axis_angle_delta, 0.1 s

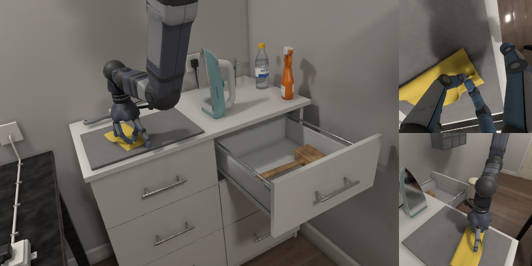R 384 -90 874, 0 0 -100, 3 100 0, 0, tips 0 -8 147, 90 0 145, 0 8 147, -89 0 145. Base. Camera -411 496 1359, 56 -69 -46, -80 -58 -11

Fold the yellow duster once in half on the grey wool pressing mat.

position: 0.0 0.0 0.0; thumb: 0.0 0.5 -0.5; index: 0.7 0.0 -0.3; middle: 0.0 -0.9 -0.7; ring: -0.7 0.0 -0.3
